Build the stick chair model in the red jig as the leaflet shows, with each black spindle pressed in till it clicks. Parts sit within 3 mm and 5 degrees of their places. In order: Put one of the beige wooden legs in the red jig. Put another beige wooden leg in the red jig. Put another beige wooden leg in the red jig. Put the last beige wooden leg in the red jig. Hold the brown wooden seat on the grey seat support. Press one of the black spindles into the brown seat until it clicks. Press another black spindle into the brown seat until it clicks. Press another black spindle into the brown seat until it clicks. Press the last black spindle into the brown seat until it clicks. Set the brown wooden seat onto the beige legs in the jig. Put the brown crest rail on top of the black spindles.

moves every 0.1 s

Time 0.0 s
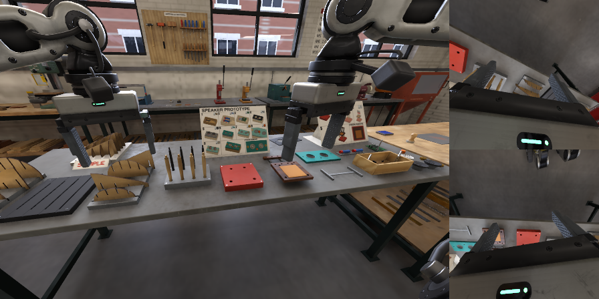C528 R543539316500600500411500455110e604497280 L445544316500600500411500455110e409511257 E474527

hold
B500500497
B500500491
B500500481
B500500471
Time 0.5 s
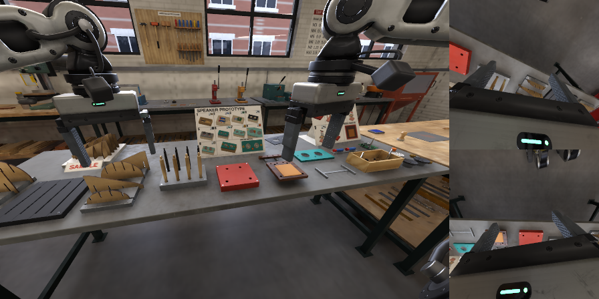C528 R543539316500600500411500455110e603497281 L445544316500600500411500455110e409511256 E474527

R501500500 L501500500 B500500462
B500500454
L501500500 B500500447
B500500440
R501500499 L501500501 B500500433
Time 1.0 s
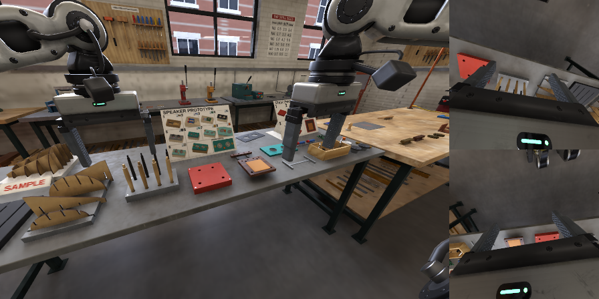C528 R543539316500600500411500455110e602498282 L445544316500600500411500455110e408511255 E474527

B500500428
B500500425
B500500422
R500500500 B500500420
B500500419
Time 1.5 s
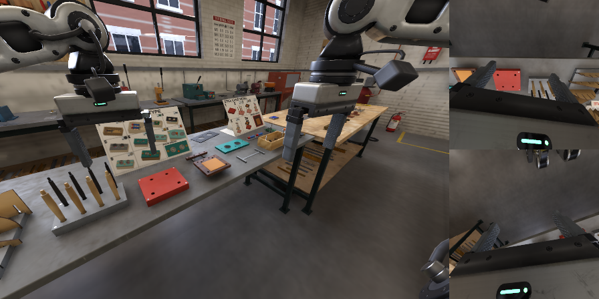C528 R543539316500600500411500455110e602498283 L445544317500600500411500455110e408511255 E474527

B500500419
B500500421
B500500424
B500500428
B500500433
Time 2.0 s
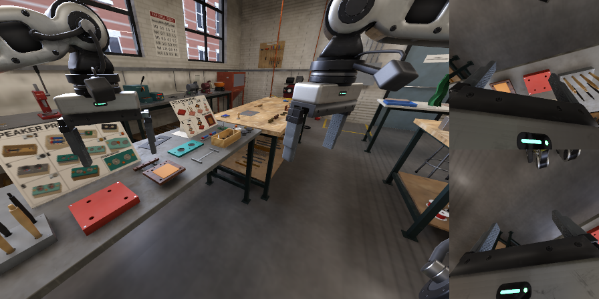C528 R543539316500600500411500455110e603498282 L445544317500600500411500455110e409511255 E474527

B500500439
B500500446
R499500500 B500500453
B500500462
L499500499 B500500471
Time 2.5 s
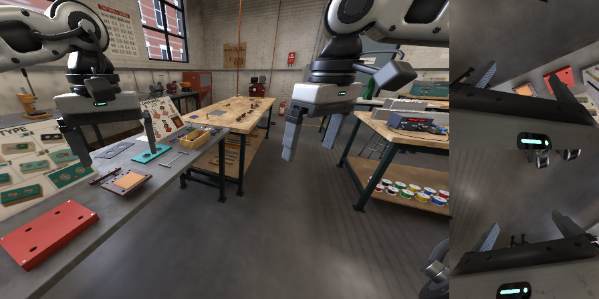C528 R543540316500600500411500455110e603498281 L445544317500600500411500455110e409511257 E474527

B500500480
B500500489
R499500501 L499500500 B503500497
B511500500
B523500500
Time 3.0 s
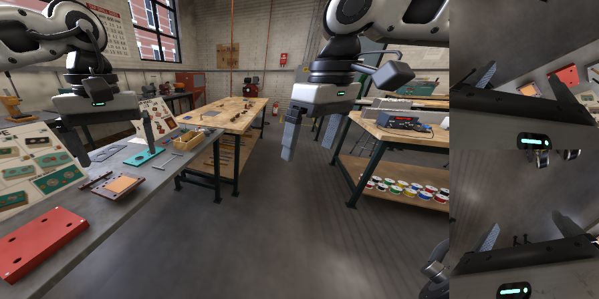C528 R543539316500600500411500455110e604498279 L445544317500600500411500455110e410511257 E474527

B535500500
B545500500
B553500500
B560500500
B564500500
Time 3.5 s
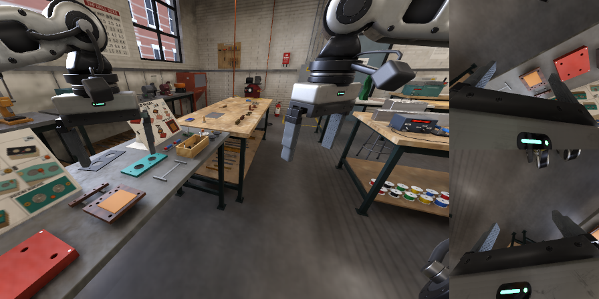C528 R543539316500600500411500455110e605498277 L445544316500600500411500455110e411511254 E474527

B565500499
B563500499
B560500500
B555500500
B547500500
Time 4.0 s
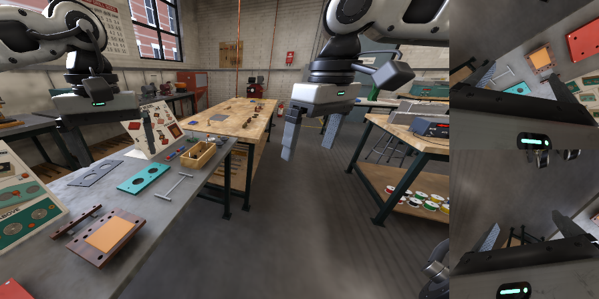C528 R543540316500600500411500455110e605497277 L445544316500600500411500455110e411511255 E474527

B537500500
B526500500
B515500500
hold
hold
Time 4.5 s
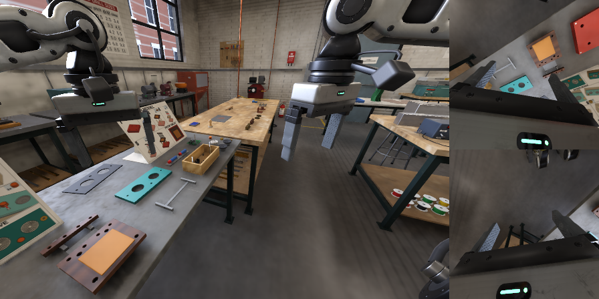C528 R543540316500600500411500455110e604497280 L445544316500600500411500455110e409511257 E474527

hold
hold
hold
B500500502
B500500510
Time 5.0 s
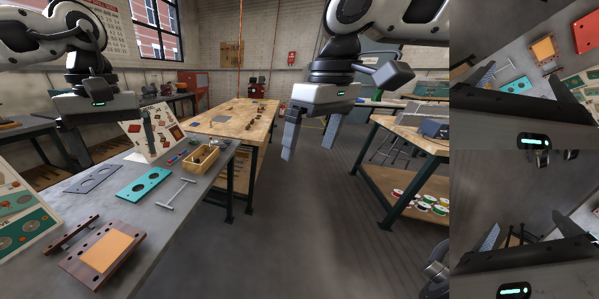C528 R543540316500600500411500455110e604497280 L445544316500600500411500455110e409511258 E474527

B500500521
B500500533
R499500500 L499500500 B500500544
R499500500 L499500499 B500500554
B500500562
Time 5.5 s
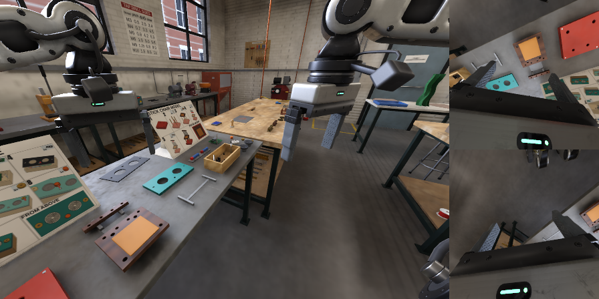C528 R542540316500600500411500455110e605497278 L444544316500600500411500455110e410511260 E474527

B500500569
B500500573
R499500500 B500500576
B500500578
B500500578
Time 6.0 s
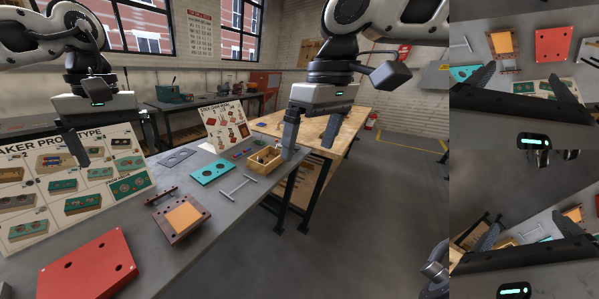C528 R542540316500600500411500455110e605497277 L444544316500600500411500455110e410511260 E474527

B500500575
B500500570
B500500563
B500500556
R501500500 B500500547
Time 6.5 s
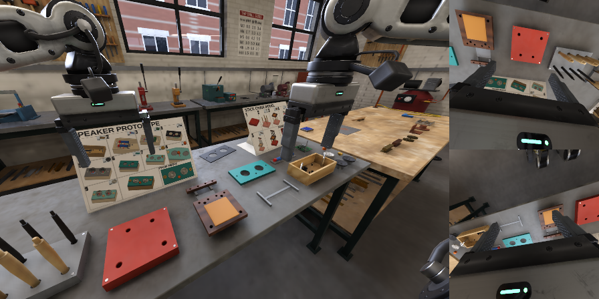C528 R542540316500600500411500455110e605497278 L444544316500600500411500455110e410511259 E474527

B500500537
B500500525
R501500500 B500500513
L501500501
R501500499
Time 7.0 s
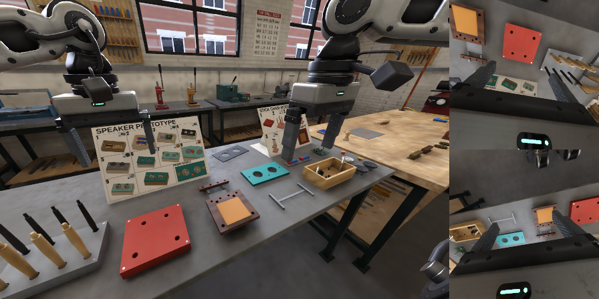C528 R543540316500600500411500455110e604497280 L445544317500600500411500455110e409511257 E474527

L501500500
R500500500
hold
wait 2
E509503
E532510
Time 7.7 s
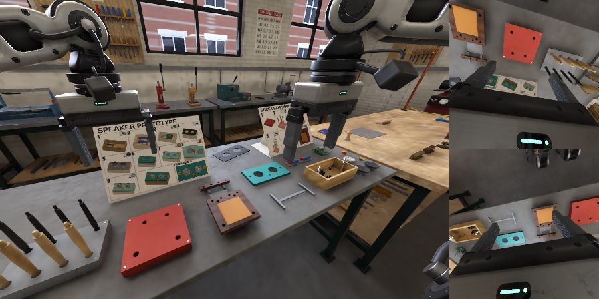C528 R544539315500600500410500457110e605497278 L447544317500600500410500457110e410510259 E475528

E563519
E585525
E589526
E569520
hold
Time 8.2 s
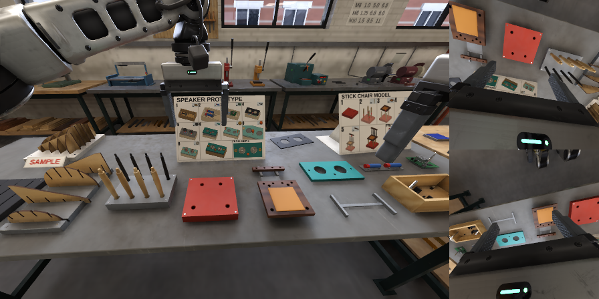C535 R576536292500600500400500495110e617494234 L487541332500600500400500495110e430507292 E498534

hold
hold
hold
hold
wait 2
L498501500500497500500
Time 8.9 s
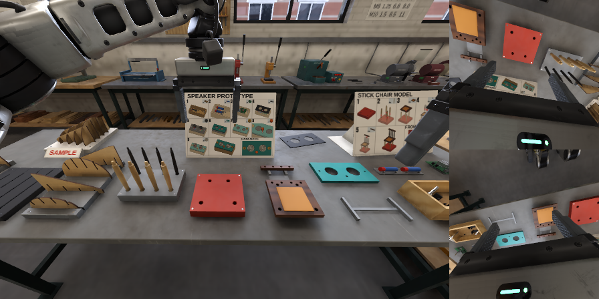C536 R578536289500600500400500499110e618494230 L490541332500600500400500498110e433507295 E500535

L495502500500494500495e495496497
L492503501500493500500e492494496
L490502501500492500496e490495496
L489504500500490500500e489498497
L488506499500488500496
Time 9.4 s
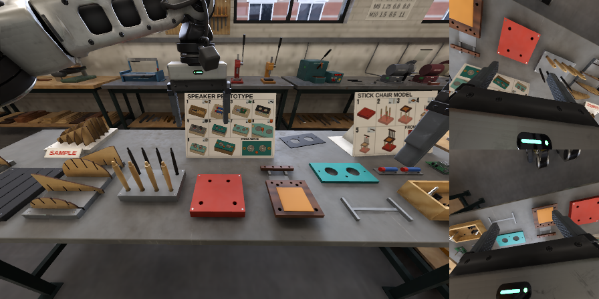C536 R578536289500600500400500499110e618494230 L485543332500600500402500482097e428506293 E500535

L486506500500487500500
L485507501500486500495
L484507500500485500500
L483506500500484500494
L483506500500483500500
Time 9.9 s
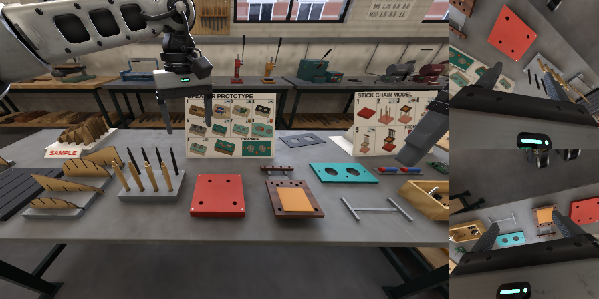C536 R578536289500600500400500499110e618494230 L477546332500600500410500456086e421507291 E500535

L483507501500483500494
L482508501500482500500
L481509500500482500494
L482510500500482500500
L483511501500481500494
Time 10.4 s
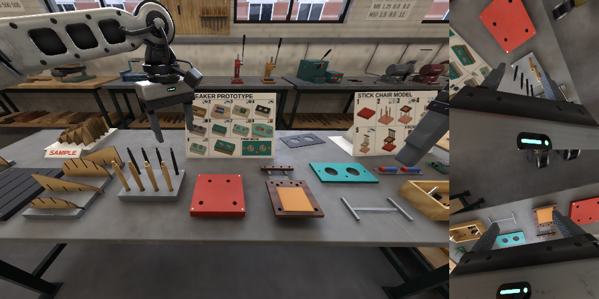C536 R578536289500600500400500499110e618494230 L467551332500600500431500428068e412509288 E500535

L484512502500481500500e488502494
L484514502499482500495e489502494
L486514501500482500500
L487514501500482500495
L488514501500483500500
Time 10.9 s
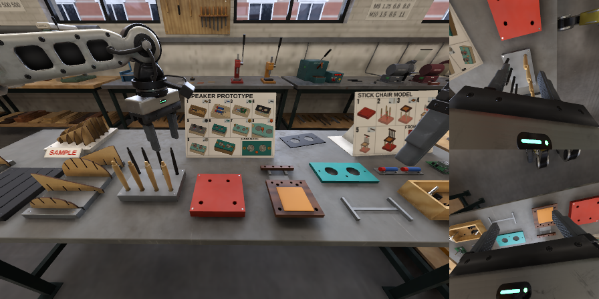C536 R578536289500600500400500499110e618494230 L459558333500600500460500409058e406511286 E500535

L489515501500484500495
L491515500500485500500
L493514500500486500496
L494513500500487500500
L495513500500488500500
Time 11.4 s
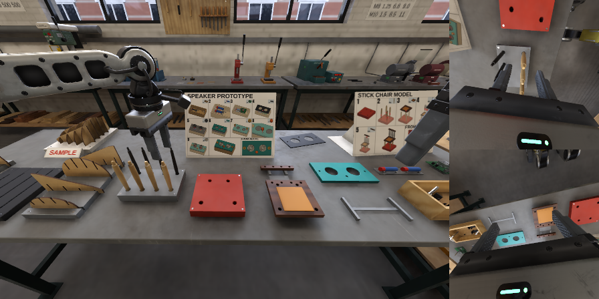C536 R578536289500600500400500499110e618494230 L455566333500600500486500401049e402514284 E500535

L496511500500489500500
L497509500500491500496
L497508500500493500500
L497507500500494500500
L498504500500496500500
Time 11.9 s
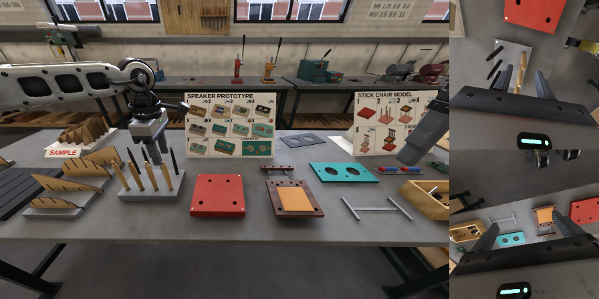C536 R578536289500600500400500499110e618494230 L453571333500600500501500400045e401516284 E500535

hold
hold
L500504501
L500510501500500500495
L499516501
L499519501500500500496
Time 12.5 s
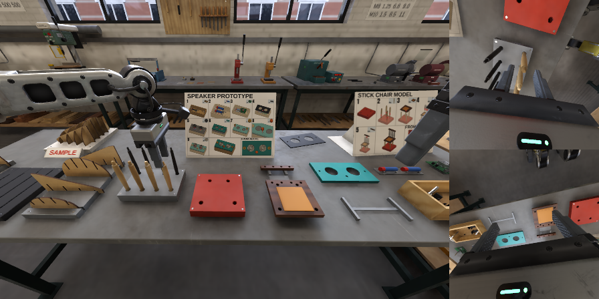C536 R578536289500600500400500499110e617494230 L453575333500600500501500400040e401518284 E500535

L499521501
L500523501500501500497
L501522501e502505503
L502521500
L501517500
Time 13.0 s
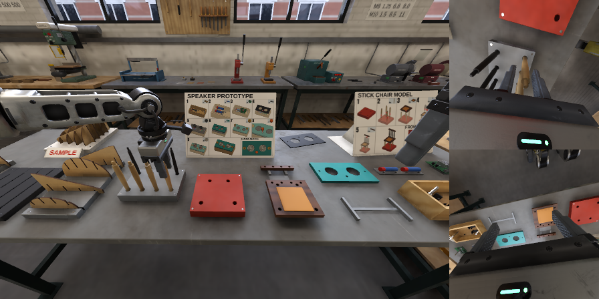C536 R578536289500600500400500499110e618494230 L453586334500600500500500400033e401522285 E500535

L499513500
L499507500
hold
hold
L500500500500500500467
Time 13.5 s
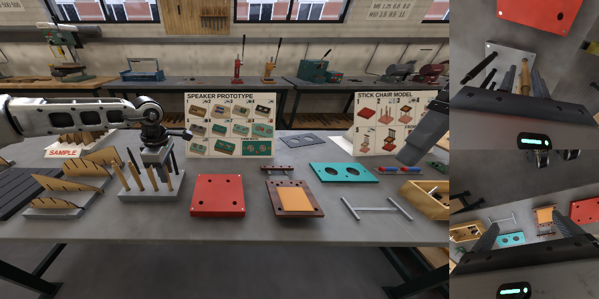C536 R578536289500600500400500499110e618494230 L453590334500600500500500400033e401524286 E500535

hold
hold
hold
hold
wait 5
L500494501
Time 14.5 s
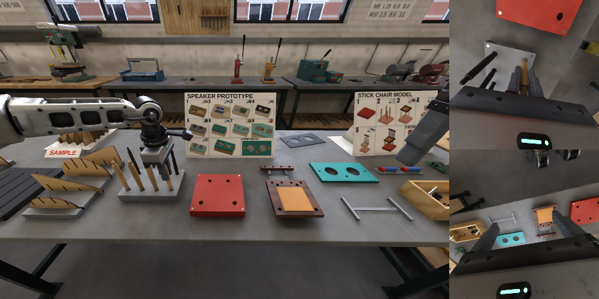C536 R578536289500600500400500499110e618494230 L453590334500600499500499400015e401524286 E500535

L500488501
L500482500
L501478499
L503475498
L508475497
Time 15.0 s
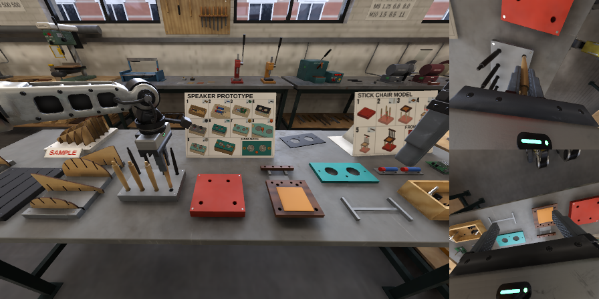C536 R578536289500600500400500499110e618494230 L454579333500600500500500400015e401520285 E500535

L520483495
L530492492
L534498489
L535499489
L537501489501499500500e524493511
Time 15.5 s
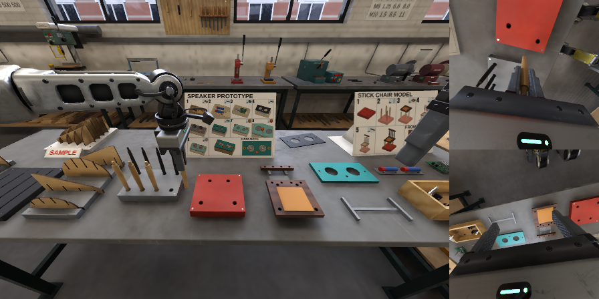C536 R578536289500600500400500499110e618494230 L471575329500600500500500400015e409517289 E500535

L539502490
L540503490
L539503491
L537502492
L534501492
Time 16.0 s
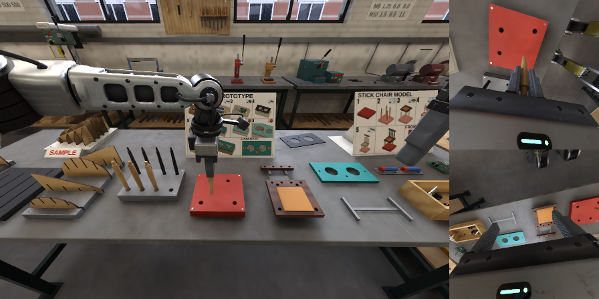C536 R578536289500600500400500499110e617494230 L492576324499600501501501400015e424515295 E500535

L531502493
L529504494
L526506495
L522508495
L518507496
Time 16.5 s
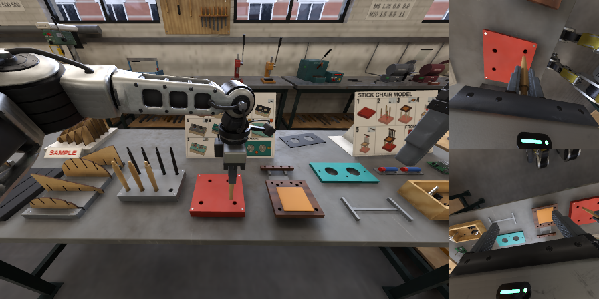C536 R578536289500600500400500499110e617494230 L506579321500600501501501400015e437516298 E500535

L514506497
L508503498
L502501499
hold
hold
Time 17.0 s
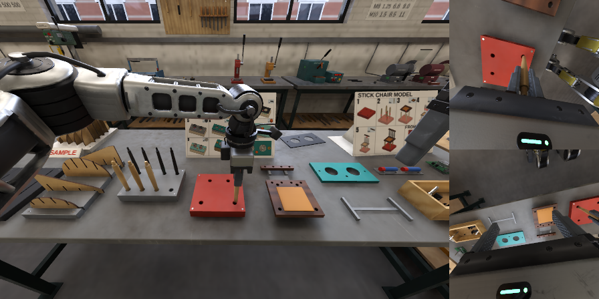C536 R578536289500600500400500499110e618494230 L509581320500600501501501400015e440517299 E500535

L499502501
L498503502
L497504503
L497504503
hold
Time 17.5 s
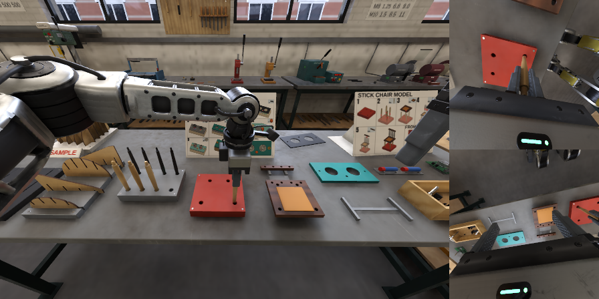C536 R578536289500600500400500499110e618494230 L507582321500600501501501400015e439518299 E500535

hold
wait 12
L499501500
L499503499
L500504499
L500504500
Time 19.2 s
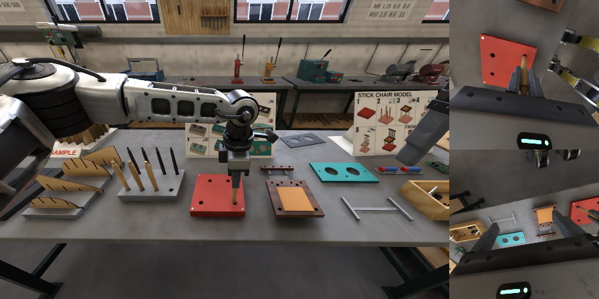C536 R578536289500600500400500499110e618494230 L507583321500600501501501400015e439518299 E500535

L500505500
L500506500
L500500500500500500500
hold
L499498501
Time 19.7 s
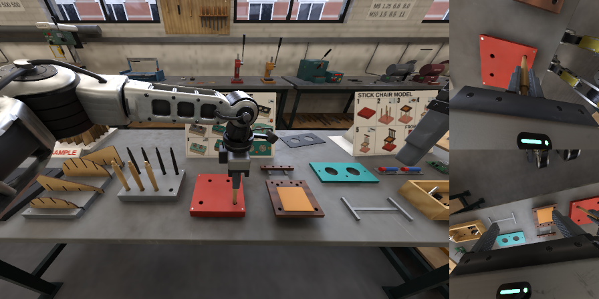C536 R578536289500600500400500499110e618494230 L507584321500600501501501400015e439519299 E500535

hold
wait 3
L500501500500500501500
L500502499
L500504499
L499506500
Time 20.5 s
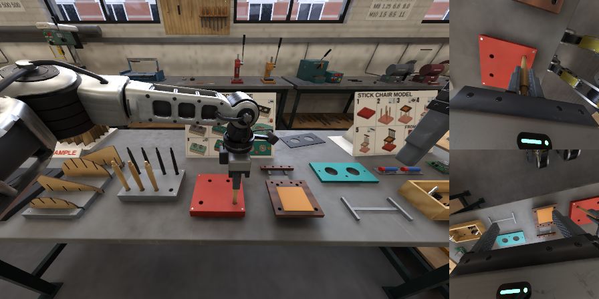C536 R578536289500600500400500499110e617494230 L508585321500600501501501400015e439519300 E500535

L498508501
L499506500
L499505500
L500506500
L499507500
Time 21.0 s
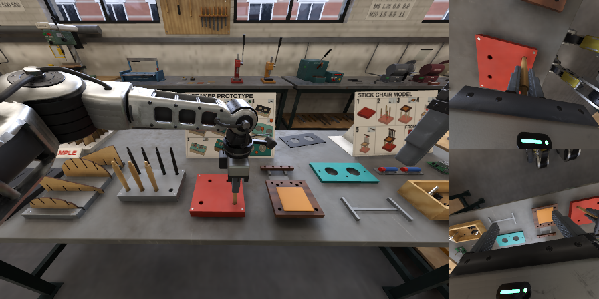C536 R578536289500600500400500499110e617494230 L507588321500600501501501400015e439520300 E500535

L500506500
L500506500
L500506500
L500505501
L499505501
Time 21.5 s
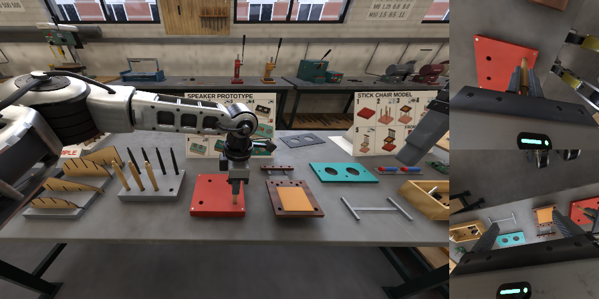C536 R578536289500600500400500499110e618494230 L508590321500600500501500400015e440522300 E500535

L500500500
hold
hold
hold
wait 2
L500500500500500500525
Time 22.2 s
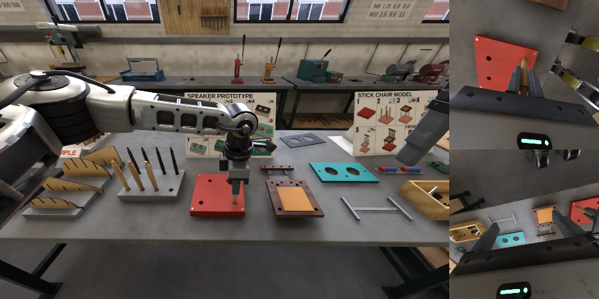C536 R578536289500600500400500499110e617494230 L508590321500600501501501400015e440522300 E500535

hold
hold
hold
hold
hold
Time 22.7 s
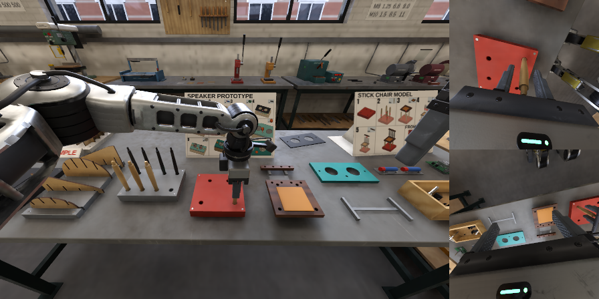C536 R578536289500600500400500499110e617494230 L507590321500600501501501400040e440522300 E500535

L493495501
L485489501
L479483500
L475481500
L469482503
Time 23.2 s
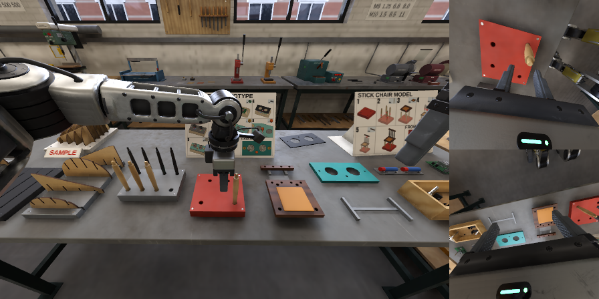C536 R578536289500600500400500499110e617494230 L497583321500600501501501400040e431518298 E500535

L462486508
L457492514
L455498517499500500500
L452499518
L450499518
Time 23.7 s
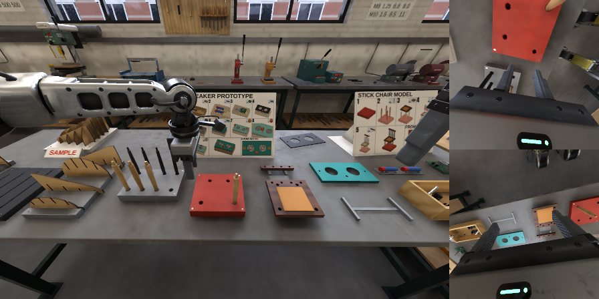C536 R578536289500600500400500499110e618494230 L473579329500600500501500400040e413518292 E500535

L450500515e470502484
L451502511500500500500e472501483
L453504507
L455508504
L463514501
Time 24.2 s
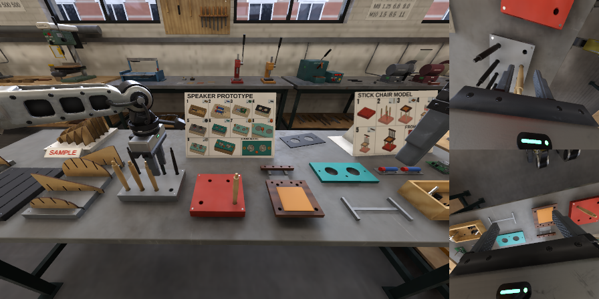C536 R578536289500600500400500499110e618494230 L448582333501600500501500400040e398521283 E500535

L473519500
L483520500
L490517500
L496510500
hold
